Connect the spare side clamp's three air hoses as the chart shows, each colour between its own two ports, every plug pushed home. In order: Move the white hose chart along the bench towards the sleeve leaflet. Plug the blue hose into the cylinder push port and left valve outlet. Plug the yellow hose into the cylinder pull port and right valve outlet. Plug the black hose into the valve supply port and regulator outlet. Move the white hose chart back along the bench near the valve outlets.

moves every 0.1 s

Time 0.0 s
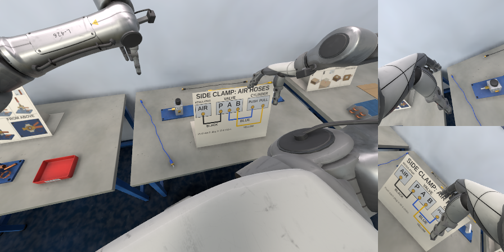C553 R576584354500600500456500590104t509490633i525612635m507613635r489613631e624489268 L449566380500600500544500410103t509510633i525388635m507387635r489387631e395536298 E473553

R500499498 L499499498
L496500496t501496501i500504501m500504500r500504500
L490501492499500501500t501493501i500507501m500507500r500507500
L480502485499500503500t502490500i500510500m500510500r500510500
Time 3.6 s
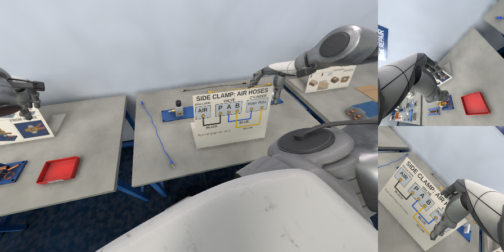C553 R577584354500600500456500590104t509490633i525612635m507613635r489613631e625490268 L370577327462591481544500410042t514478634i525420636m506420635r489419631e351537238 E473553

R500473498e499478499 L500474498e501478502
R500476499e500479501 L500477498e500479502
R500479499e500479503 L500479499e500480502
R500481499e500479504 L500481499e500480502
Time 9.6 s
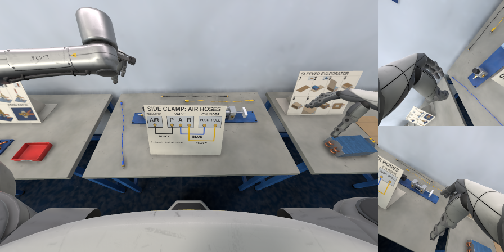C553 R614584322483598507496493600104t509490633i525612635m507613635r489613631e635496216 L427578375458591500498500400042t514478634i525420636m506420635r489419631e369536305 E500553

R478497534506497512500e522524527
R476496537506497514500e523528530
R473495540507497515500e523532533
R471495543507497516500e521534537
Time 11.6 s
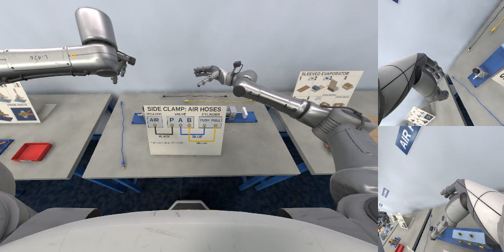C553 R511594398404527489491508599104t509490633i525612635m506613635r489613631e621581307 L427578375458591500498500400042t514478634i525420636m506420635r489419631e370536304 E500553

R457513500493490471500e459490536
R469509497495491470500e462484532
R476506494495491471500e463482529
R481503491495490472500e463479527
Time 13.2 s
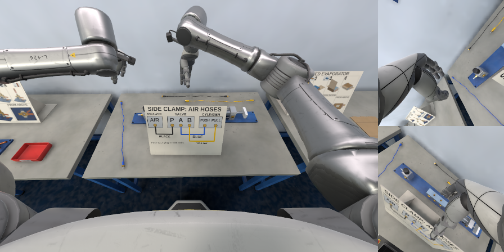C553 R497592383498587450486549586104t509490633i525612635m506613635r489613631e575556336 L427578375458591500499500400042t514478634i525420636m506420635r489419631e370536304 E500553

R502497497e494499501
R502498498500500499500
hold
hold
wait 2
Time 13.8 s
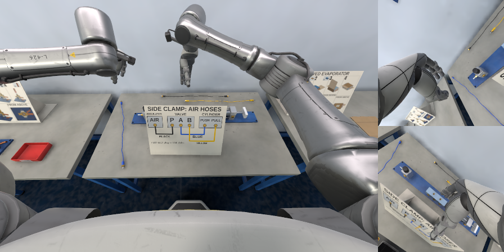C553 R498591382499587450487550586104t509490633i525612635m506613635r489613631e574555336 L427578375458591500498500400042t514478634i525420636m506420635r489419631e370536304 E500553

hold
R502498498
R503498497
hold
hold
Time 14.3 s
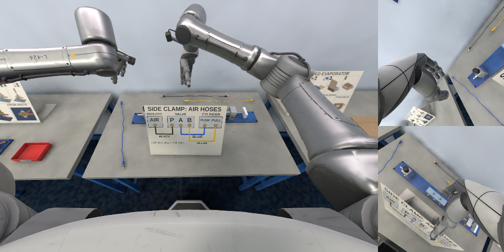C553 R498591382499587450487550586104t509490633i525612635m506613635r489613631e575555336 L427578375458591500498500400042t514478634i525420636m506420635r489419631e370536304 E500553

R501501498
R501508494t501503501i500496501m500496500r500496500
R501517488t501507501i500493501m500493500r500493500
R501526483t502510501i500491500m500490500r500490500
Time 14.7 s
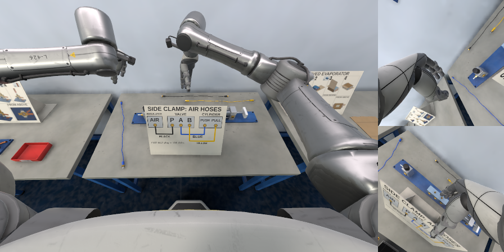C553 R498596379499587450487549586096t509495634i525606636m506607635r489608631e576558335 L427578375458591500498500400042t514478634i525420636m506420635r489419631e370536304 E500553

R501530481t502511500i500490499m500489500r500490500
R501527483t502509499i500490499m500489500r500489500
R501519487t501509500i500490500m500489500r500489500
R501510492t501509500i500490500m500489500r500489500
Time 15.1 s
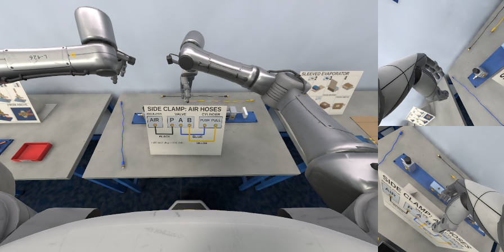C553 R498607373499587450487549586070t512507634i525593635m506593635r489594631e579566333 L427578375458591500498500400042t514478634i525420636m506420635r489419631e370536304 E500553

Rt502510500i500490500m500489500r500490500
Rt502510500i500489500m500489500r500490500
R501499499t502510500i500489500m500489500r500489500
Rt502510500i500495500m500495500r500495500
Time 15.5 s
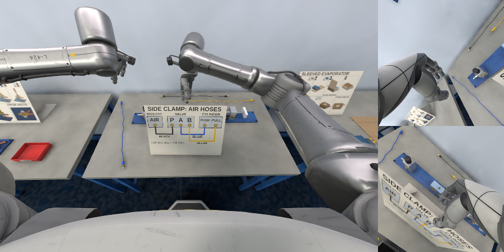C553 R498607373499587450487550586043t514520634i525579635m506579635r489580631e580567333 L427578375458591500499500400042t514478634i525420636m506420635r489419631e370536304 E500553

Rt501503500i500496500m500495500r500495500
Rt500503500i500497500r500497500
Rt500499500i500499500m500499500
R501500498t501509498i500495499m500498499
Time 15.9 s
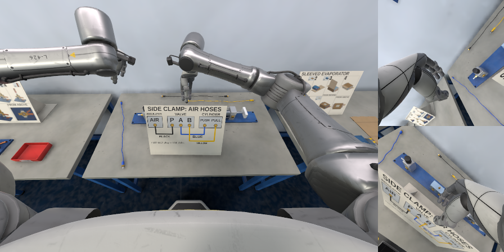C553 R498607373499587450487550586037t514523634i525577635m506577635r489577631e580567333 L427578375458591500498500400042t514478634i525420636m506420635r489419631e370536304 E500553

R499504495t500501500i500499500m500499500
R497510491t500502500i500498500m500498500r500498500
R496513489t500501501i500497500m500496500r500495500
R497513489i500496500m500495500r500495500
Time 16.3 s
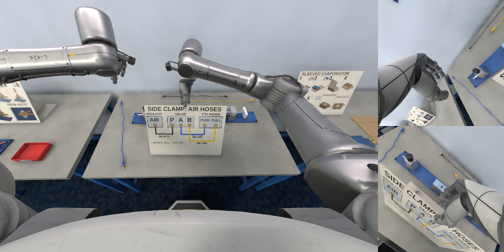C553 R496612369499587450487550586030t515527634i525573635m506573635r489573631e579570333 L427578375458591500498500400042t514478634i525420636m506420635r489419631e370536304 E500553

R499512490t501503500i500496500m500496500r500495500
R500512491500499500500t501504500
R501512491t501510498i500496499m500498499r500499500
R501510492t500499500i500501500m500499500
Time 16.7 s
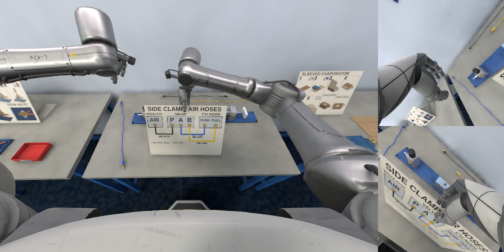C553 R495618366500587450486550586019t516534633i525569635m506569635r489570631e580574331 L427578375458591500498500400042t514478634i525420636m506420635r489419631e370536304 E500553

R501505495t500500501i500500501
Rt500508498i499496499m500498499
Rt500499500i500501500m500500501
Rt500500501i500498500m500497500r500497500
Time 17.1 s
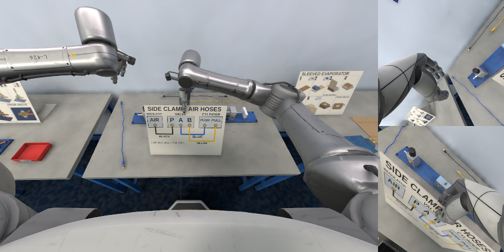C553 R495619365500587450486550586018t516535633i524568635m506569635r489570631e580575331 L427578375458591500498500400042t514478634i525420636m506420635r489419631e370536304 E500553

Rt499495501i501498501m500497501r500495500
Rm500495500r500495500
Rt500498500i500496500m500495500r500495500
Ri500495500m500495500r500495500
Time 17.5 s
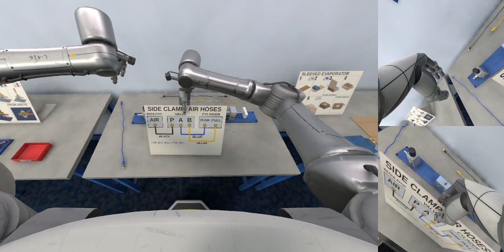C553 R495618365500587450486550586016t515532634i525564635m506563635r489564631e580575331 L427578375458591500498500400042t514478634i525420636m506420635r489419631e370536304 E500553

Ri500495500m500495500r500495500
Ri500495500m500495500r500495500
Ri500495500m500495500r500495500
Ri500495500m500496500r500495500
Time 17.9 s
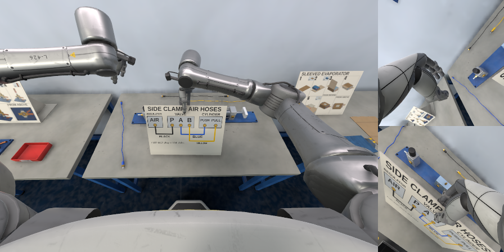C553 R495618365500587450486550586010t515531634i525558636m506557636r489557632e580575331 L427578375458591500498500400042t514478634i525420636m506420635r489419631e370536304 E500553

Rt501510498i499496498m500498499r500497500
Rt502524493i498490495m500495497
Rt500503500i500500501m500499500
Rt500502500i500499500r500499500
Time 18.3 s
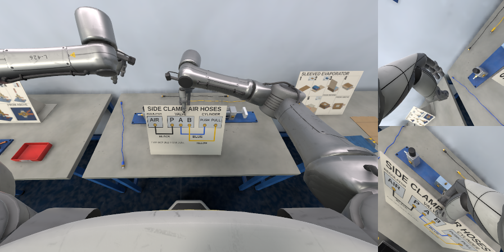C553 R495618366500587450486550586001t517538633i525557636m506554635r489555632e580575331 L427578375458591500498500400042t514478634i525420636m506420635r489419631e370536304 E500553

Rt501518493i497488494m500495497r500496500
Rt504534483i495479488m499490494
Rt505538479i495477487m499489493
R502499499t505538480i495476487m499489494
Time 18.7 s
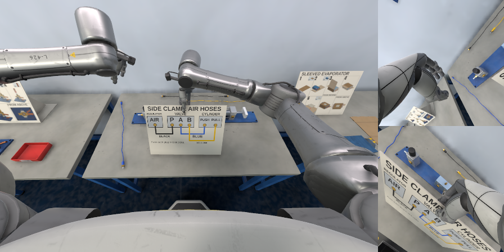C553 R495619365500587450486550586000t517541632i525555635m506553634r489552632e580575331 L427578375458591500498500400042t514478634i525420636m506420635r489419631e370536304 E500553

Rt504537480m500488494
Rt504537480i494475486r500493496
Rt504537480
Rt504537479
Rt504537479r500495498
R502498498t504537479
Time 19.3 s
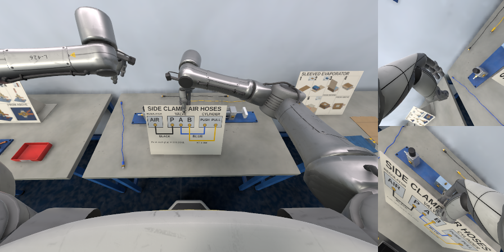C553 R496619366500587450486549586000t517541633i525555635m503552634r488550631e581575331 L427578375458591500498500400042t514478634i525420636m506420635r489419631e370536304 E500553

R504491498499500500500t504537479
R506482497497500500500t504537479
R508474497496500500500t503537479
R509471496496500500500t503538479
